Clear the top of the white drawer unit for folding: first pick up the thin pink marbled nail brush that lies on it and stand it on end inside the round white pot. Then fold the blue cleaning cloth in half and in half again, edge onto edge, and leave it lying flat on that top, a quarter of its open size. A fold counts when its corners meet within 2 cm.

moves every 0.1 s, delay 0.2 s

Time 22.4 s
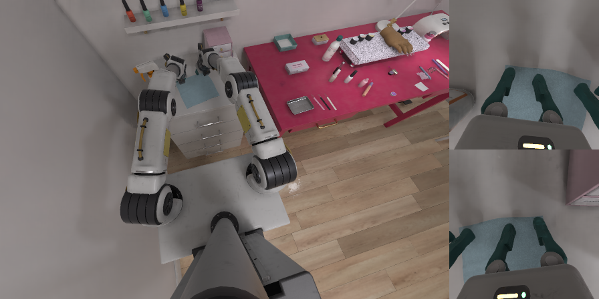C569 R468662433468581549584500554030e516595339 L440662418478584550591500541030e455592318

hold
L500498498
L500498497
hold
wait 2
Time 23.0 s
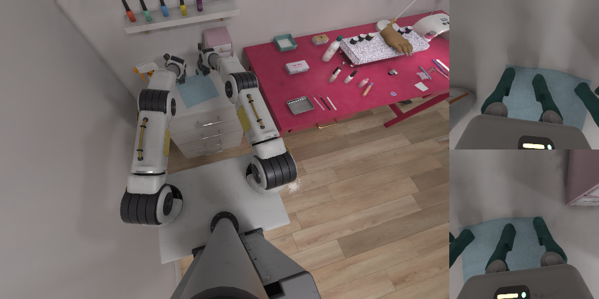C569 R469662433468581550584500554030e517595339 L440662418478584550591500541030e455591318

R500502499 L500501500
R499504500 L500504502
R498507502 L500506503
R498507502 L499508503
R498507501 L500507502
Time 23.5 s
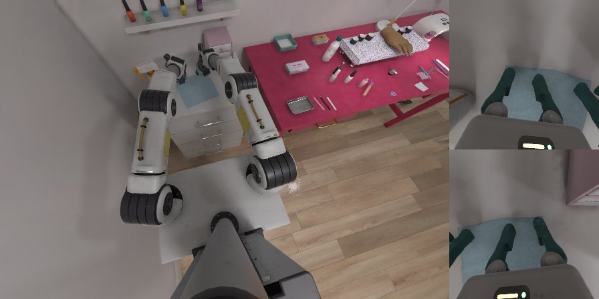C569 R468663434468581550584500554030e516597339 L440663419478584550591500541030e454593318

R498505501 L500505502500500500500
R499503499 L501504500
R500503498 L500503499
R501502498
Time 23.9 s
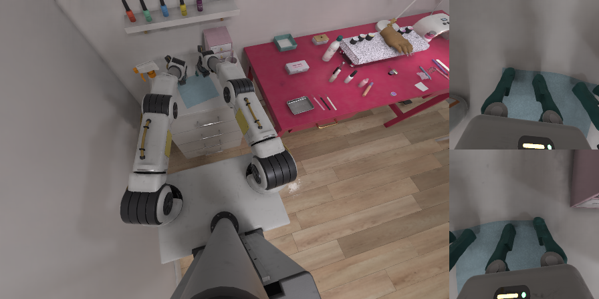C569 R467666435468581549584500554030e515603339 L440666420478584550591500541030e454598319

L500500499
R501500498
L500500498
hold
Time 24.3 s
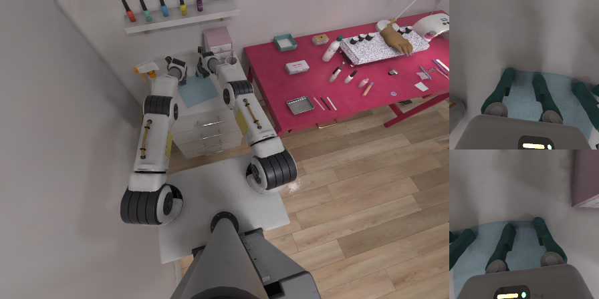C569 R467667435468581550584500554030e515604339 L440667420478584550591500541030e454599319

R500499498
hold
hold
hold
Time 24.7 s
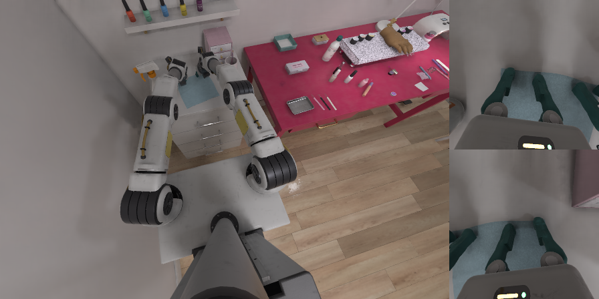C569 R467667435468581550584500554030e515604339 L440667420478584550591500541030e454599319

hold
R501498497
hold
hold
hold
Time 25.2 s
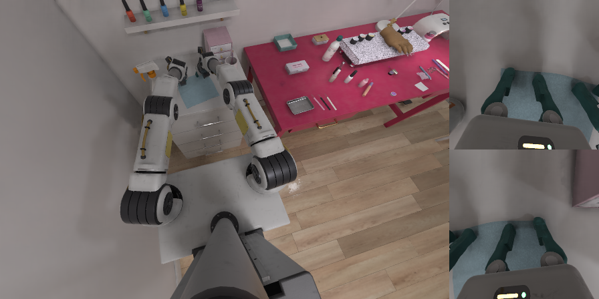C569 R467667435468581550584500554030e515604339 L440667420478584550591500541030e454599319

L501499498
R500500498500500500497 L501500498500500500497
hold
R499499498500500500493 L501499499500500500490
R499499497 L502499499500500500490
R499499496500500499490 L503499499
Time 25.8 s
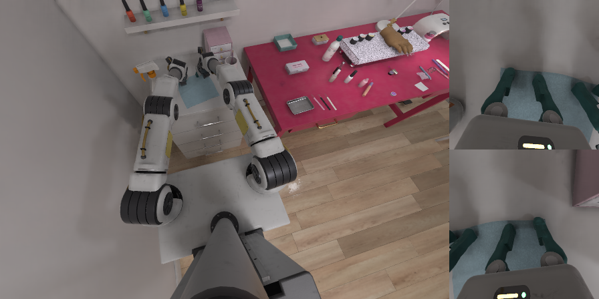C569 R467668435468581550584500554030e515604339 L440667420478584549591500541030e454600319

R499499496 L502499500
R498499497 L502499500500500500494
R498499497 L502499499
L502498499
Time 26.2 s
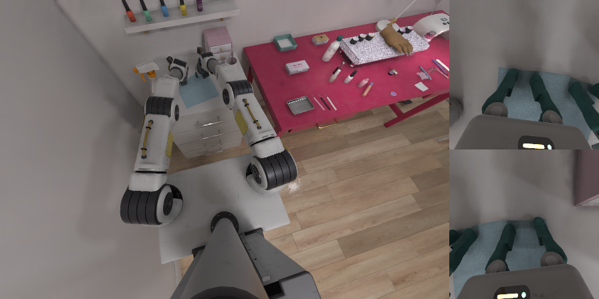C569 R467668434469581549584499554030e514604339 L441667421477584549591500541020e454601320

R499499497500500501490 L502498499501500500490
R499499496 L502499498501500500496
R499499496 L502499498
R499498496501500500497 L502499499
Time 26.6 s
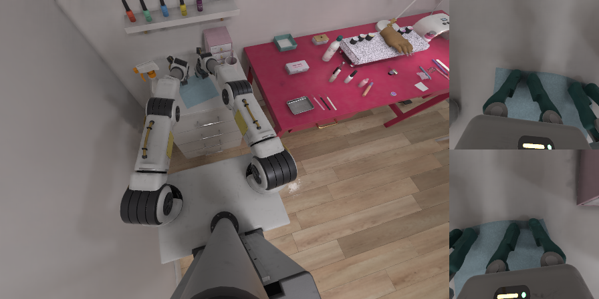C569 R466668434469581549584500554010e514604339 L442667421478584549591500541008e454602320

R498499497 L502499499
R498499497 L503499499500500500497
R498499497 L503499499
L503499499
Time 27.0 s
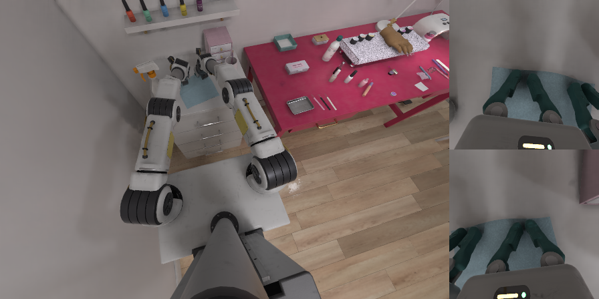C569 R465668433468581550584500554005e514602339 L443667422478584550591500541010e455602320

R499499497
hold
hold
R500498499500500500495 L500498498500500500495
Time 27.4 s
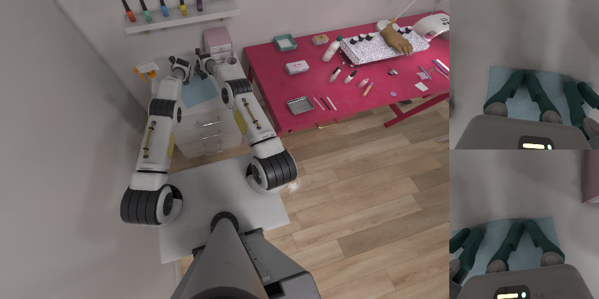C569 R464668433469581550584500554005e514602339 L444668422477584550591500541004e455603320

hold
L500499498
R500499497
hold
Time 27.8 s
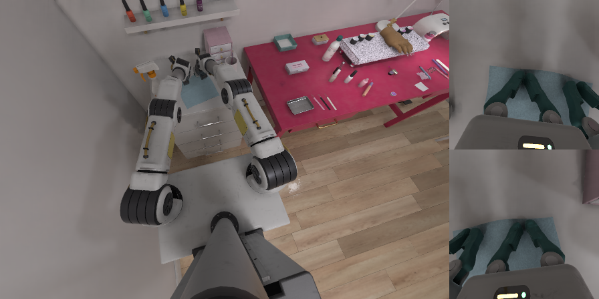C569 R464668433469581550584500554005e513602339 L444667422477584550591500541000e455603320

hold
hold
hold
R500496499 L500496498
R501494499500500500514 L499494498500500500514
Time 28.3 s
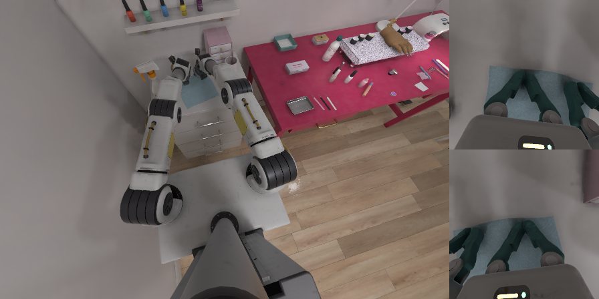C569 R464668433469581550584500554000e513602339 L444668422477584550591500541000e455604320

R502494500 L497494497
R505495501500500500527 L494496495500500500527
R507498502 L492498494
R507499503500500500505 L491499494500500500522
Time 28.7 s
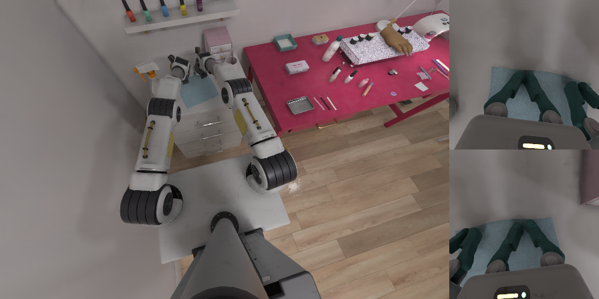C569 R464666433469581550584500554014e513601339 L443666422477584550591500541001e455602320

R506500502 L493500495
R503500501 L496499496
R502500500 L498500497
R501501498 L500502498
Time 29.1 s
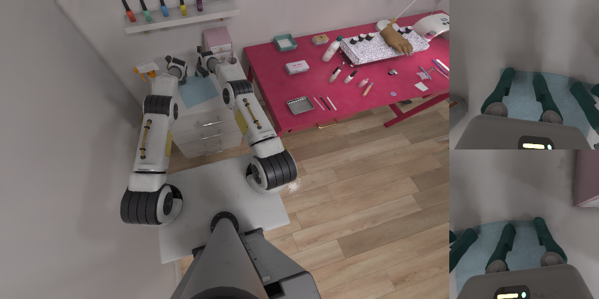C569 R467667435469581549584500554031e515603339 L440666420478584549591500541031e454598319

R501502498 L500503498
R500502498 L500502498
R500502498 L500501498
R500502498 L500502498
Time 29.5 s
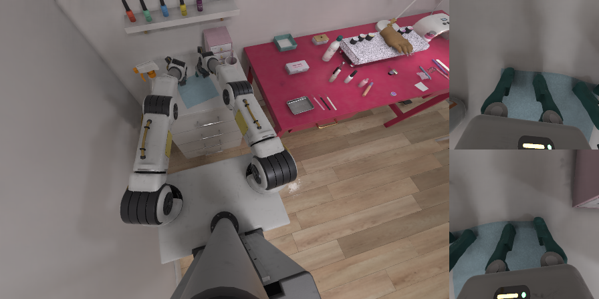C569 R467668435469581549584500554031e515604339 L440667420478584549591500541031e454599319

hold
hold
R500502497500500500495 L501501499500500500493
R499502497 L502501500
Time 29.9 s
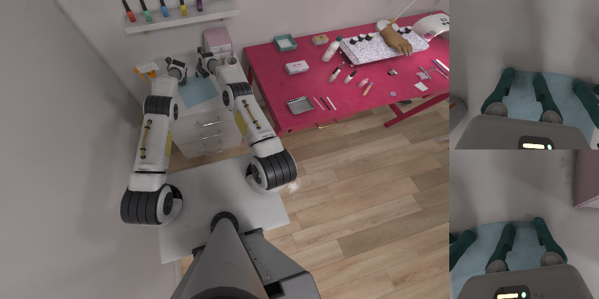C569 R467668435469581550584500554031e514606340 L440668420477584550591500541031e454599320

R498502497 L503502500
R498502496499500500490 L503502500500500500490
R499502496499500500490 L502502499500500500493
R499501496 L502501499500500500494
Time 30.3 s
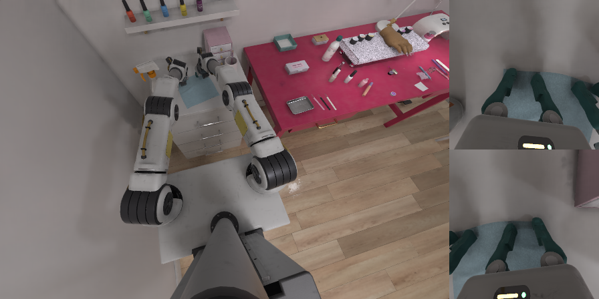C569 R466668435469581550584500554022e514605339 L440668421477584550591500541021e454600320

R499501496 L502501500500500500491
R498501496500500500497 L502501500
R498501496500500500497 L502500499500500500507
R498501497500500500497 L502500499500500500503
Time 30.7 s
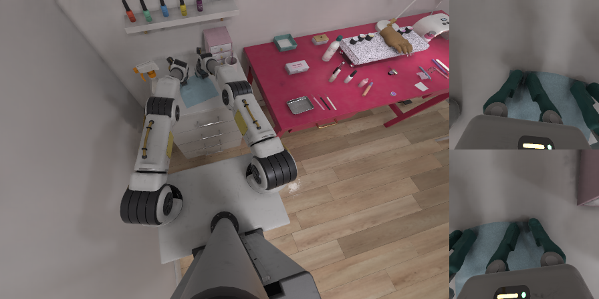C569 R466668434469581550584500554013e514604339 L441668421477584550591500541007e454601320

R498501497
R498501497500500500497 L502500500
R498501497 L502500500
L502501499500500500493
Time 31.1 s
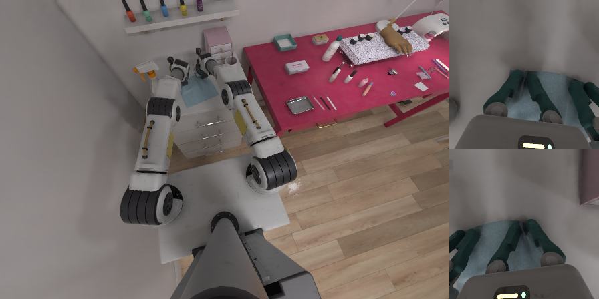C569 R465668434469581550584500554005e513604339 L442668421477584550591500541008e455602320

R498500497 L502501499
L502500500
R499500497 L502500499
hold
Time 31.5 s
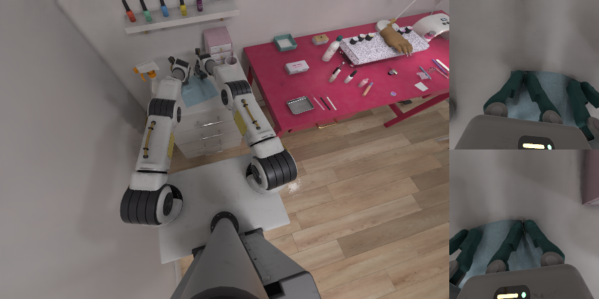C569 R464668433469581550584500553003e513604339 L443668422477584550591500541003e455603320

hold
R500500498499500500495 L500500499500500500495
hold
R499500498
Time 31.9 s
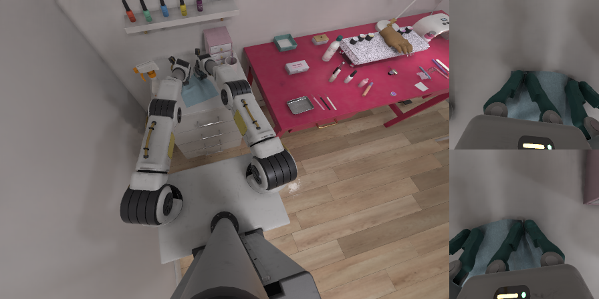C569 R464668433469581550585500553003e513603339 L443668422477584550591500541003e455604320

L500500498
hold
hold
L500500498
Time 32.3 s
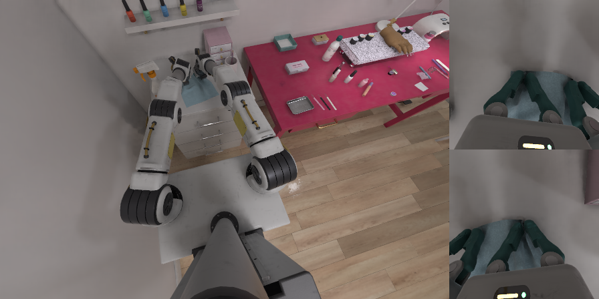C569 R464668433469581550585500553002e513604339 L444668422477584550591500541002e455604320

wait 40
R501496497501500500500 L500496498501501500500
R502493496502500501500 L500492497502501501500
R502489496503500501500 L500488496504500501500
R503487496503499502500 L501486495504500502500
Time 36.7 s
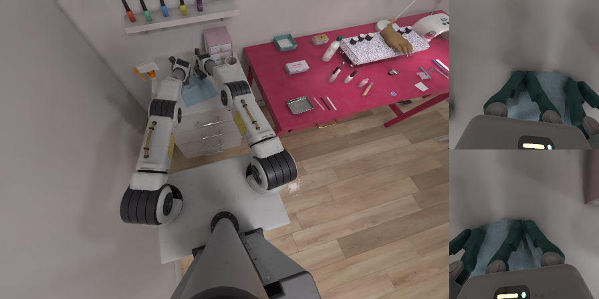C569 R464668433469581550584500553002e513603339 L444668422477583550591500541002e455603320

R503487496503500502500 L501486494505500502500
R503487495503500502500 L501487493505500503500
R503488495504500502500 L502488493506500503500
R504489494504500503500 L502488493506500503500
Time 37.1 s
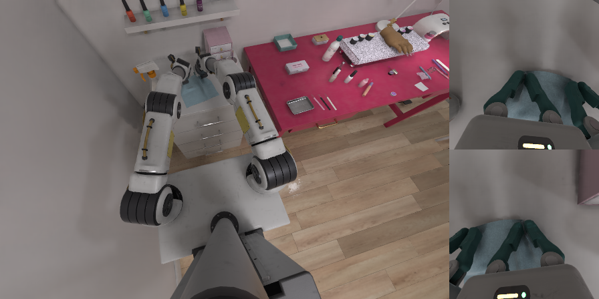C569 R462663431467578553584500554002e512593337 L441662420475580555591500541002e455593317

R504489493504500503500 L501489493506499502500
R504489493504500503500 L502489493505499502500
R503491493504500503500 L503491493505500503500
R503492493505501503500 L503492493505500503500
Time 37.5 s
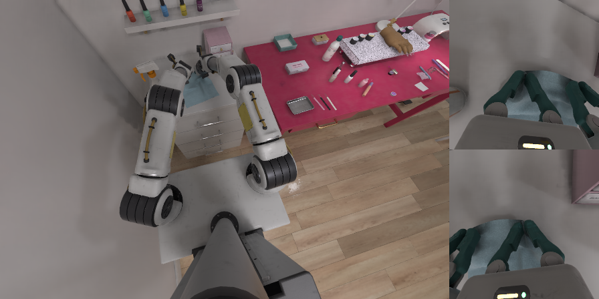C569 R466660430464574557584500554002e518586337 L444659418472574561591500541002e463586316

R504493492505501503500 L502493493506500502500
R504494492504501502500 L501495493505500502500
R503495493503500502500 L502497494504500502500
R502496495503500502500 L502497495503500502500
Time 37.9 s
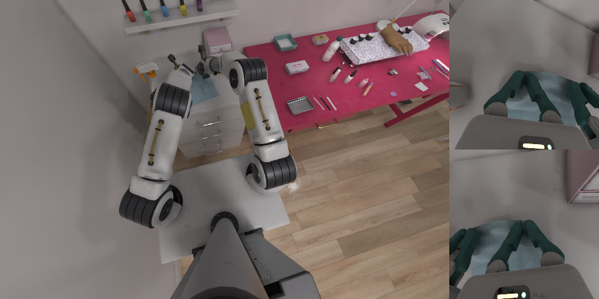C569 R467656427462568562585500553002e520580335 L445656416470568567591500541002e470582313

R501497497
hold
hold
hold
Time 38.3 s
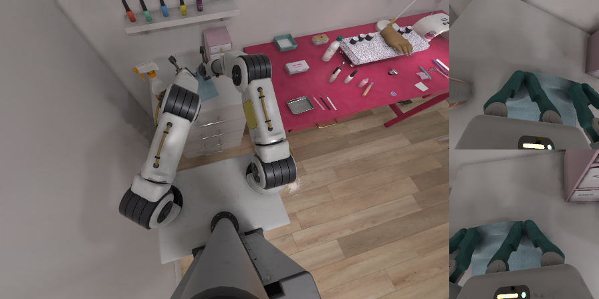C569 R469655425460564565585500552002e521577334 L446655414469565570591500541002e475582311

hold
R500500499
hold
hold
hold
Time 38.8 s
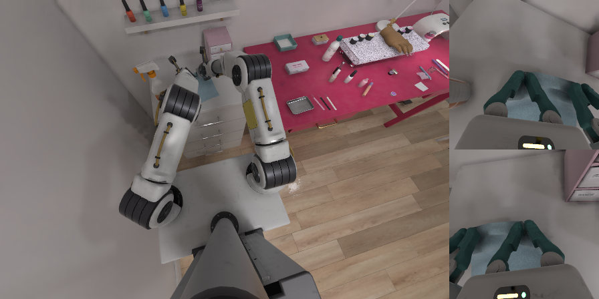C569 R468655425460565565585500552002e521577334 L446655414469565569591500541002e475582311

L500499499501500500500
hold
hold
R500499500
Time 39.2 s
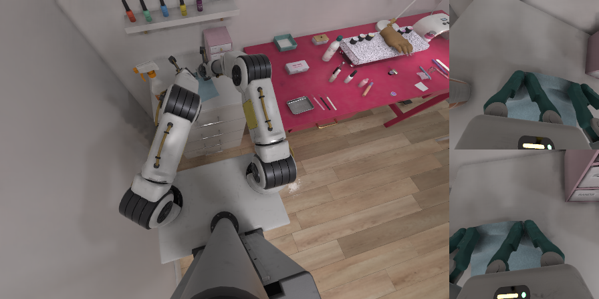C569 R468655425460565565585500552002e521578334 L446655414469564570591500541002e475582311

hold
R500499499
hold
hold
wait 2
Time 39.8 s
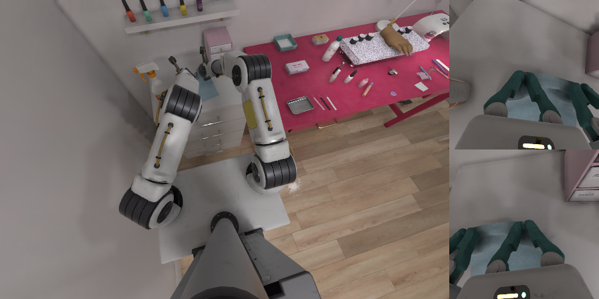C569 R468655426460565565585500552002e521578334 L446655414469564570591500541002e475582311

hold
hold
hold
hold
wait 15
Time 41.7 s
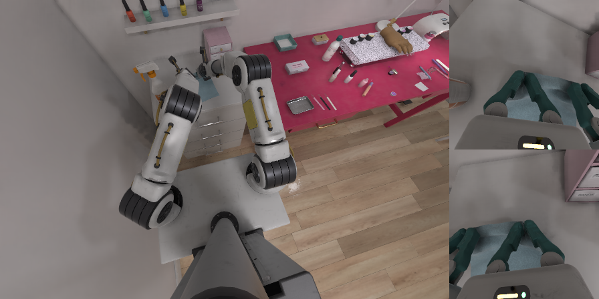C569 R468655426460565565585500552002e521578334 L446655414469564570591500541002e475582311

hold
hold
hold
hold
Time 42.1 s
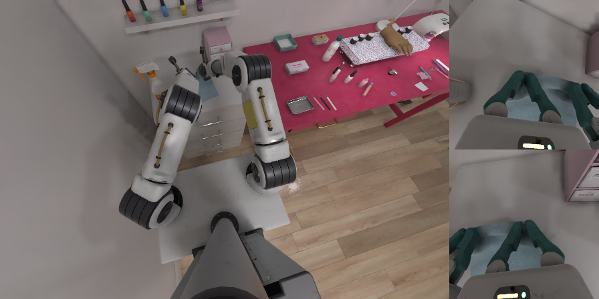C569 R468655426460565565585500552002e521578334 L446655414469564570591500541002e475582311

hold
hold
hold
hold
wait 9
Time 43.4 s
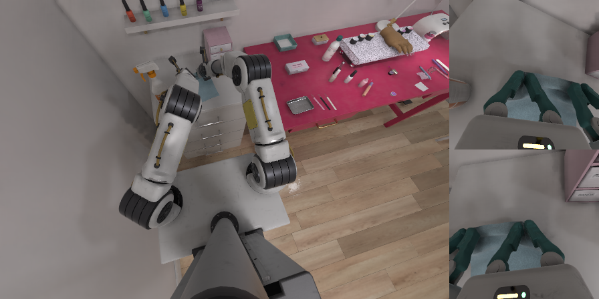C569 R468655426460565565585500552002e521578334 L446655414469564570591500541002e475582311

hold
hold
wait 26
Le503504500
R500498498501500500500 L500498498
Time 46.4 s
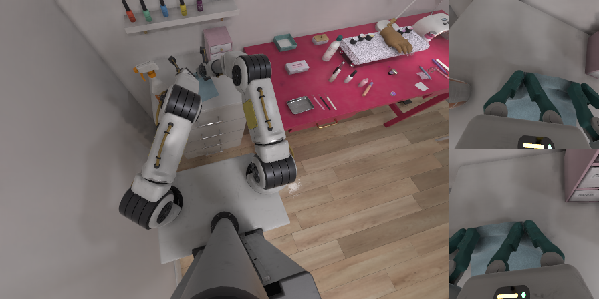C569 R468655426460565565585500552002e521578334 L446655414469564570591500541002e475582311

R501495497503501501500 L501496496502500501500
R502493495504501502500 L502493494504500502500
R503492493505500503500 L503492493506500503500
R503491493505500504500 L504492492506499503500
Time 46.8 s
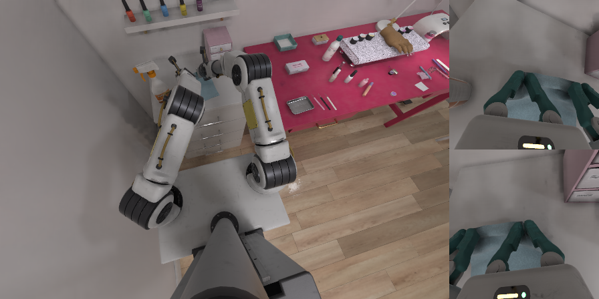C568 R468652428461563567586499551002e519575336 L445652417469563571592500540002e475580313

R504491492506501504500 L504492491507499503500
R504492491506501503500 L504491490507500503500
R505493490506500503500 L504492489506500503500
R505493489506500503500 L505494488506500503500
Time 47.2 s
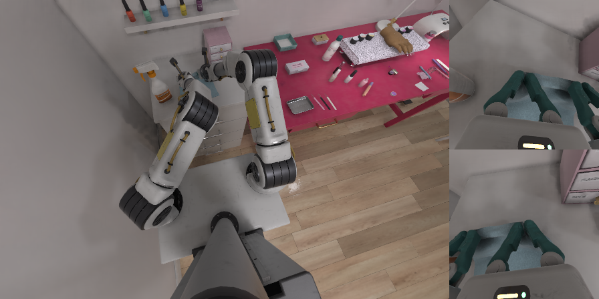C568 R469649425458555572586500550002e521571335 L447649414466555576591500540002e483582309

R505495488505500503500 L506496488505500503500
R505496487504500503500 L507496488505500502500
R505498487503500502500 L506497487504499502500
R506499486503500502500 L506499486503500501500
